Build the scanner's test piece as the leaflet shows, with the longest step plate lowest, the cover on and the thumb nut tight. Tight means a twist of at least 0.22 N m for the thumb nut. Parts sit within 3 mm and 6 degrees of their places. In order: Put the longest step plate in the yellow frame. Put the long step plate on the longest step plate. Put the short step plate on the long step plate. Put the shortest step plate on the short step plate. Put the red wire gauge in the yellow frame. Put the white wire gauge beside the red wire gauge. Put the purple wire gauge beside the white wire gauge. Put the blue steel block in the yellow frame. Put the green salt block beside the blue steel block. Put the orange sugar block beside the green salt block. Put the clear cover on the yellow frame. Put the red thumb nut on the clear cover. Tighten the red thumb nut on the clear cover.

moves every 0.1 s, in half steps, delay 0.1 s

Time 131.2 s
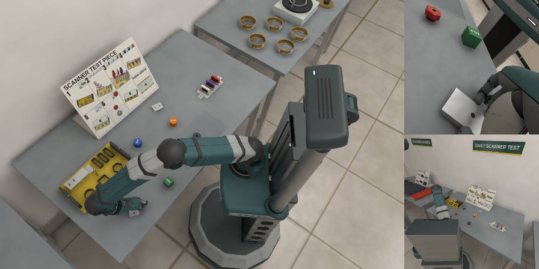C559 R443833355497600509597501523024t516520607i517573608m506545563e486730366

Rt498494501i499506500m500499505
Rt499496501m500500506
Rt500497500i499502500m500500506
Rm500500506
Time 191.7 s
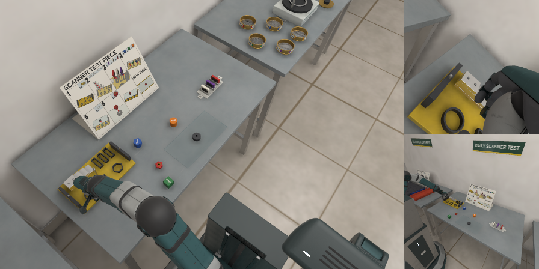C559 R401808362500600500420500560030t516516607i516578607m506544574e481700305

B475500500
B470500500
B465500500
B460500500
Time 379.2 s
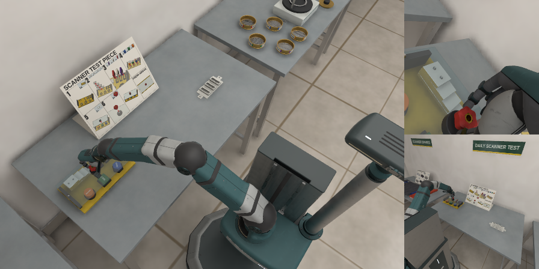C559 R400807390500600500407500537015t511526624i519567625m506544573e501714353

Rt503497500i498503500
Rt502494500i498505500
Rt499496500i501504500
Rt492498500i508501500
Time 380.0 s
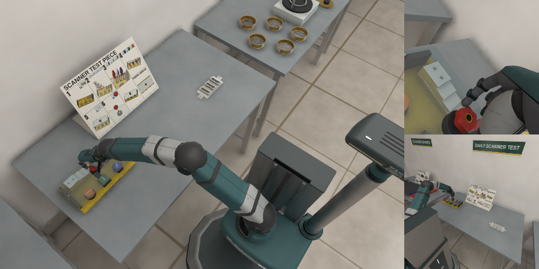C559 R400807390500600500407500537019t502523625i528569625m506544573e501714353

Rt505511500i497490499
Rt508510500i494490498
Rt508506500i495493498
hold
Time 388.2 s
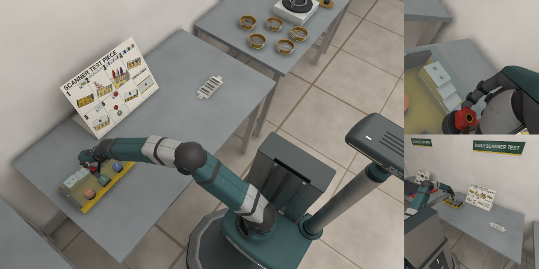C559 R400807390500600500407500537011t507528625i522565626m506543570e501714353

Rt510511497i496491497
Rt505500500i497501500
Rt502497500i498504500
Rt501496500i499505500
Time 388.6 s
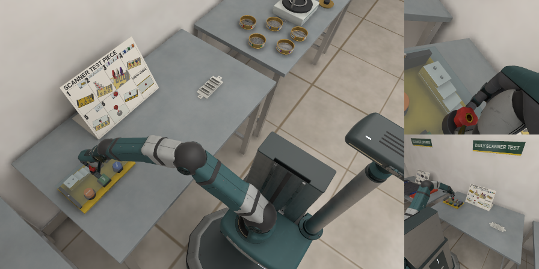C559 R400807390500600500407500537014t514526625i515568625m506543570e500714353

Rt497497500i503503500
Rt491500500i510500500
Rt485505500i515495500
Rt485508499i515492500
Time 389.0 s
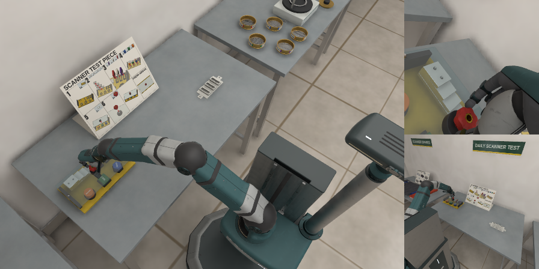C559 R400807390500600500407500537019t509524625i521571626m506543570e501714353

Rt492509499i508492499
Rt501510500i500491499
Rt507511500i494489498
Rt509512499i494489498
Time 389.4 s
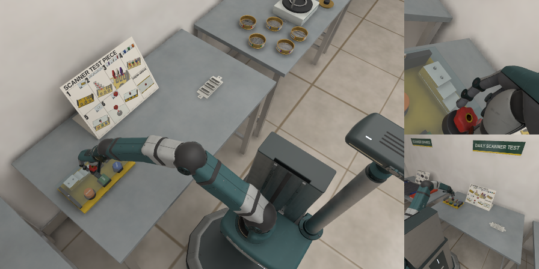C559 R400807390500600500407500537006t498532625i531561625m506543570e501714353

Rt510508500i495493498
Ri494493498
Rt511507499i493494497
Rt512508498i493494497
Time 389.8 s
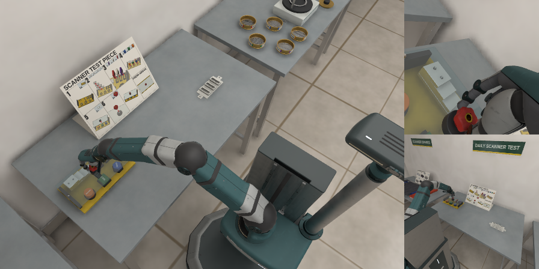C559 R400807390500600500407500537007t500531625i528561626m506543570e501714353

Rt513508498i493494497
Rt512508497i493493497
Rt511509497i493492497
Rt510510497
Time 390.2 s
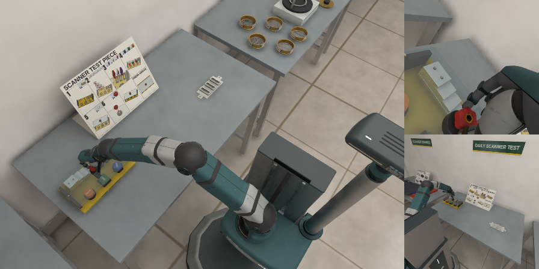C559 R400807390500600500407500537011t509528625i520566626m506543570e501714353

hold
Rt502498500i498503500
Rt501495500i499505500
Rt499495500i501505500
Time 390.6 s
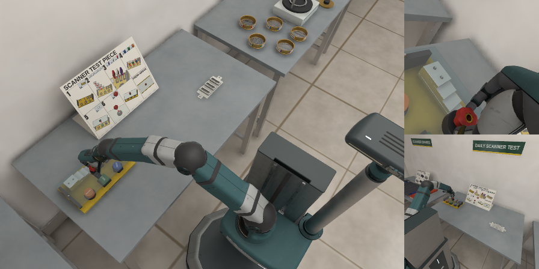C559 R400807390500600500407500537014t514526625i515568625m506543570e500714353

Rt493498500i507502500
Rt486503500i513497500
Rt484508500i515493500
Rt489509500i511492500
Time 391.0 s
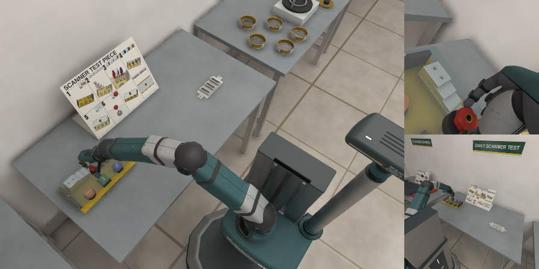C559 R400807390500600500407500537017t505524625i525570625m506543570e501714353

Rt497510499i503491499
Rt505511499i496490498
Rt509512499i493489497
Rt510508500i494492498
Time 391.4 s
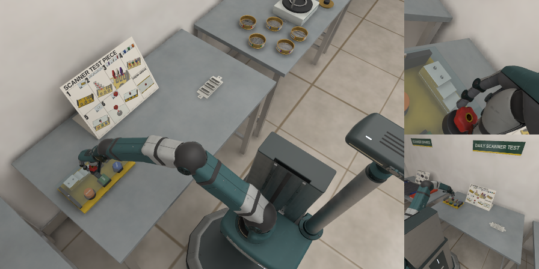C559 R400807390500600500407500537005t498532625i531561625m506543570e501714353

Rt510507500
Rt511508499i495493498
Rt511508498i494493497
Rt512508498i493493497
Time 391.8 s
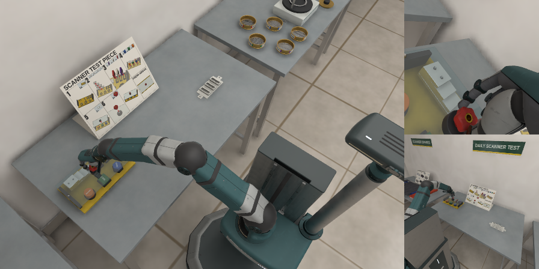C559 R400807390500600500407500537008t502530625i528562626m506543570e501714353

Rt512509498i492493497
Rt512509497i493492497
Rt511510497i494491497
Rt509511497
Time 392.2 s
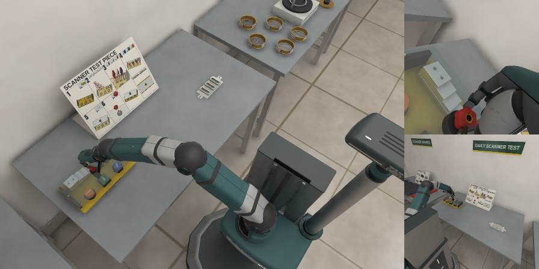C559 R400807390500600500407500537012t510528625i519566625m506543570e500714353

Rt503499500i497501500
Rt501496500i499504500
Rt500496500i500505500
Rt496498500i505503500
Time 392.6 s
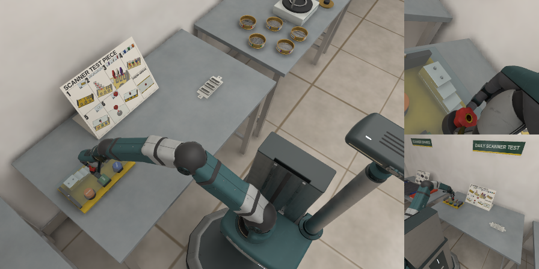C559 R400807390500600500407500537017t514525625i515569625m506543570e501714353

Rt489501500i511499500
Rt484506500i515494500
Rt485508500i513492500
Rt494509499i506492499
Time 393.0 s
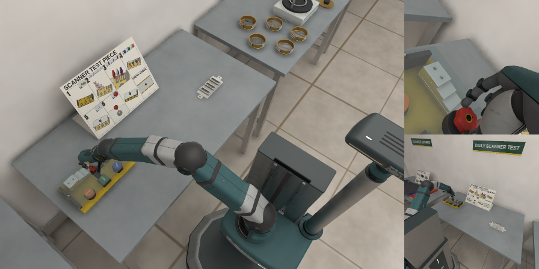C559 R400807390500600500407500537015t501526625i528568626m506543570e501714353

Rt503511500i499490499
Rt509512500i494489498
R500500500t511509500i494491498
Rt510508500
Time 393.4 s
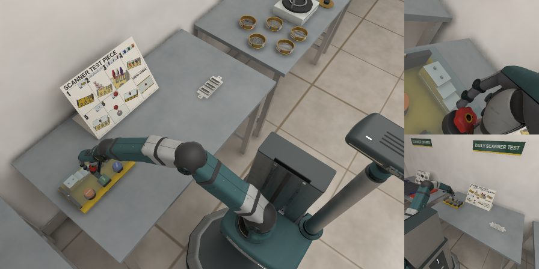C559 R400807390500600500407500537005t498532625i531561626m506543570e501714353

Rt510508499i494493497
Rt511508499i493493497
Rt512508498i493493497
Rt513508498i493493497
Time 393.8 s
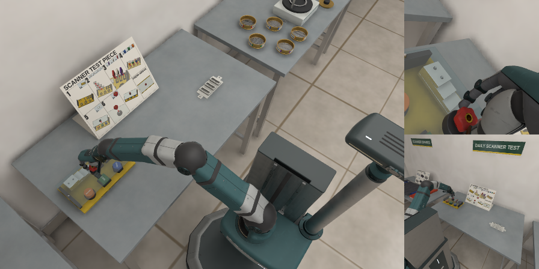C559 R400807390500600500407500537009t502530625i526564626m506543570e501714353

Rt512509497i493492497
Rt511510497i493491497
Rt510511497i495490497
Rt504500500i496500500
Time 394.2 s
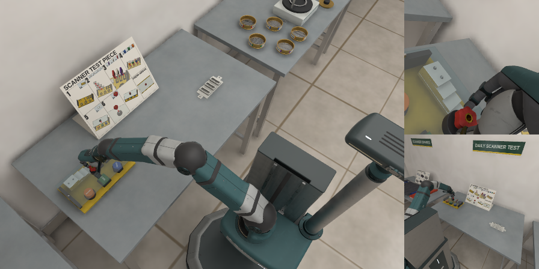C559 R400807390500600500407500537013t512527625i517567626m506543570e501714353

Rt502498500i498503500
Rt501496500i500504500
R500500500t498497500i502503500
Rt492500500i509500500
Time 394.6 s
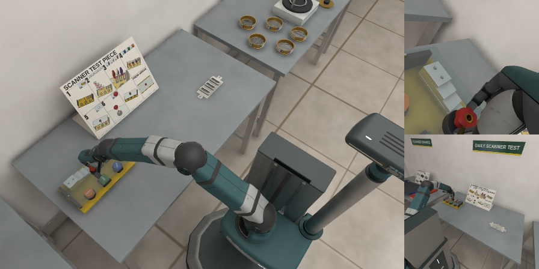C559 R400807390500600500407500537018t514524625i515570626m506543570e501714353

Rt485504500i514496500
Rt484508499i515492499
Rt490509499i509492499
Rt499510499i501491499
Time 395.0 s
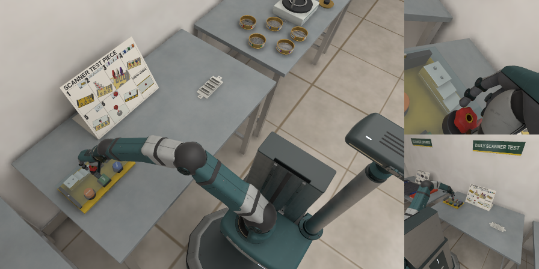C559 R400807390500600500407500537012t499528625i531566625m506543570e500714353

Rt507511500i496490499
Rt510512500i494489498
Rt510508500i494492498
Rt511508499
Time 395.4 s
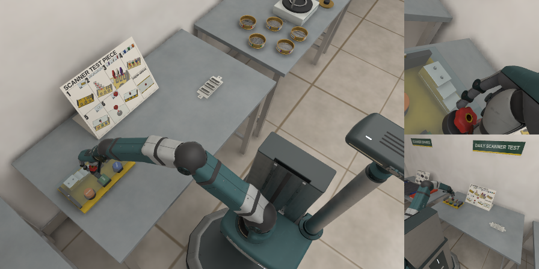C559 R400807390500600500407500537005t498532625i531561626m506543570e500714353

Rt511508499i493493497
Rt512508499i493493497
Rt512509498i492493497
Rt513510498i493492497
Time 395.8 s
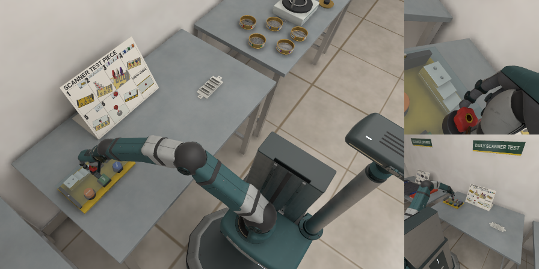C559 R400807390500600500407500537011t503528625i525565626m506543570e500714353

Rt512511497i493491497
Rt511512497i495490497
Rt509512497i496489497
Rt503500499i497501499
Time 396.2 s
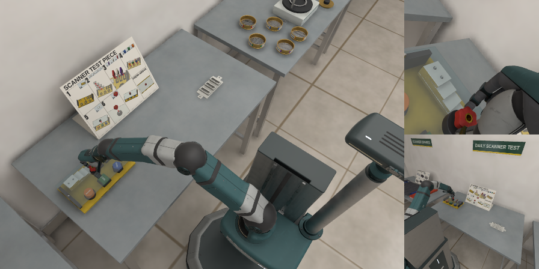C559 R400807390500600500407500537014t512526625i517567626m506543570e500714353

Rt501497499i499504499
Ri501504500
Rt494499500i506502500
Rt488502500i512498500
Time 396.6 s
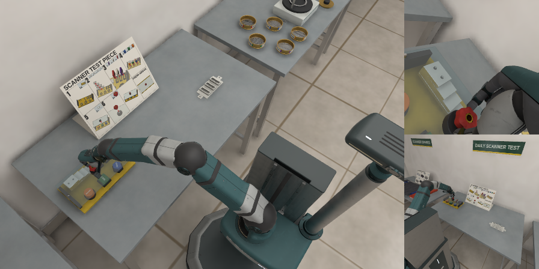C559 R400807390500600500407500537019t514524624i515571625m506543570e500714353

Rt484506500i516493500
Rt487509500i512492500
Rt495509500i505491500
Rt504511500i497490499
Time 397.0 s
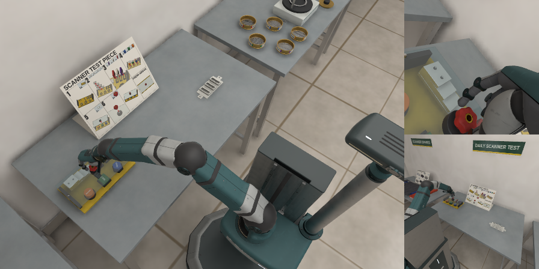C559 R400807390500600500407500537010t497529625i532565625m506543570e500714353

Rt509512499i494489497
Rt511509500i494491498
Ri494492498
Rt511508499i494493497
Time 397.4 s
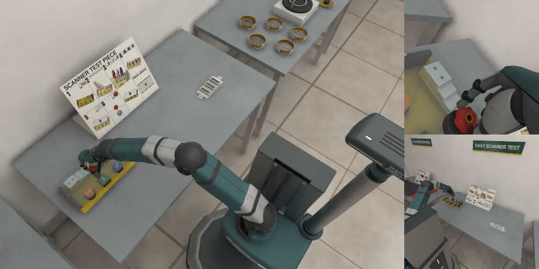C559 R400807390500600500407500537006t499531625i530561626m506543570e500714353

Rt511508499i493493497
Rt512509498i492493497
Rt513510498i492492497
Rt513511497i493491497
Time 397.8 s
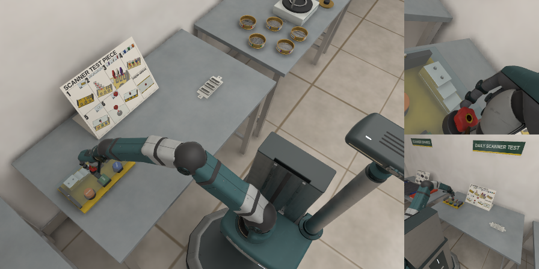C559 R400807390500600500407500537012t504528625i524565626m506543570e500714353

Rt511512497i494490497
Rt509512497
Rt504501499i497500499
Rt502498499i499503499
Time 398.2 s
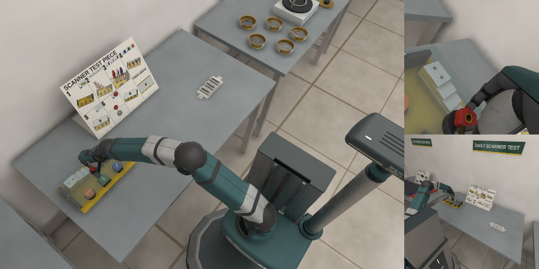C559 R400807390500600500407500537014t514526625i515567626m506543570e500714353

Rt501497499i500504499
Rt497498500i503503500
Rt490501500i509500500
Rt485505500i515495500
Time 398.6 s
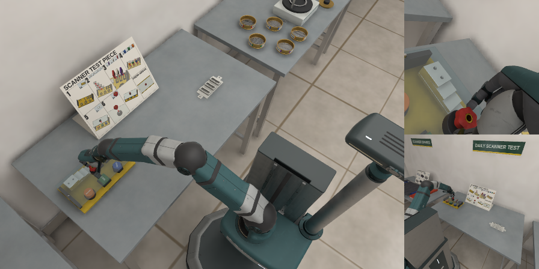C559 R400807390500600500407500537020t513523625i517571625m506543570e500714353

Rt485508499i515492500
Rt492509500i508491500
Rt501510500i500490499
Rt507512500i494489498
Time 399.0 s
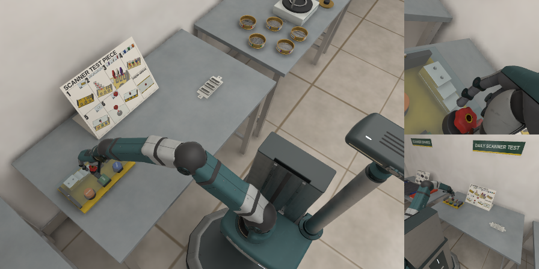C559 R400807390500600500407500537008t497530625i532563625m506543570e500714353

Rt509512499i493489497
Rt510508500i494492498
Rt510508499
Rt511508499i493493497
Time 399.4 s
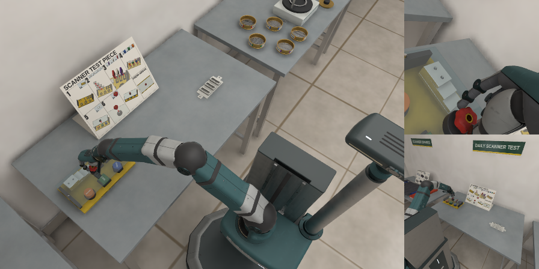C559 R400807390500600500407500537006t499531625i529562626m506543570e500714353

Rt512508498i492493497
Rt513509498i492493497
Rt513510498i493492497
Rt512511497i493490497
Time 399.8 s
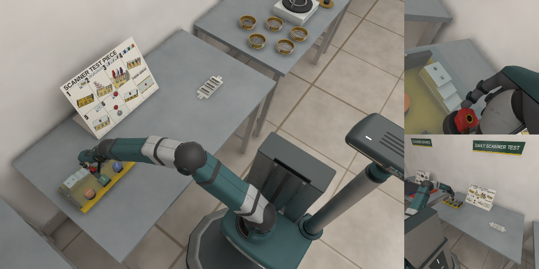C559 R400807389500600500407500537013t506527625i523566626m506543570e500714353

Rt511513497
Ri497489497
Rt502500499i498501499
Rt500497499i499504500
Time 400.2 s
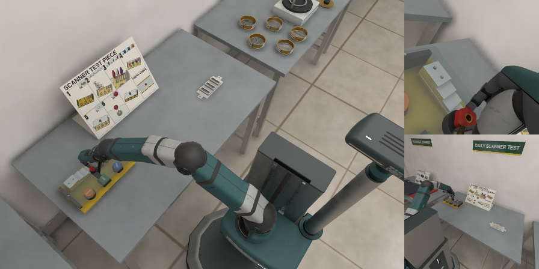C559 R400807390500600500407500537015t515525626i515568626m506543570e500714353

R500500500t498498499i502503500
Rt492500500i507501500
Rt486504500i513497500
Rt484508500i515493500
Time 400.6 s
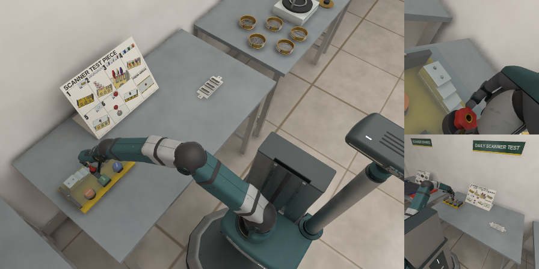C559 R400807390500600500407500537019t510523625i519571626m506543570e500714353

Rt489509500i511492500
Rt497510500i503491499
Rt505511499i496490498
Rt509512499i493489497
